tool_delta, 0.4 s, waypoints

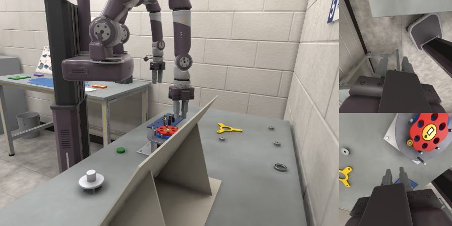R 58 306 910, 0 100 -1, -92 0 -38, 24. L -67 264 1453, -1 100 0, -62 -1 -78, 40. Base. Camera 409, 1 31 95, 100 -4 0

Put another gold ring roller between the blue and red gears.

R339494536501499462500 L499500500 B500500500
